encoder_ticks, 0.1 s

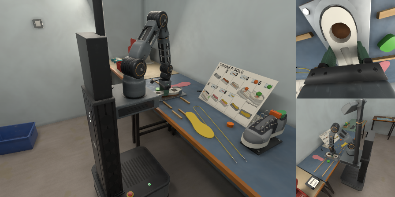R joints -17 33 133 5 16 19, 355 93 40, -4 1 -100, 12 99 1, 56. Torso joints 519. Base. Camera -367 -874 599, 46 76 -45, 86 -51 1
1858,2422,3566,2103,2224,2263,56,519,0,0,2048

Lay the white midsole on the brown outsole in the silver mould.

1851,2430,3576,2075,2186,2290,47,519,0,0,2048
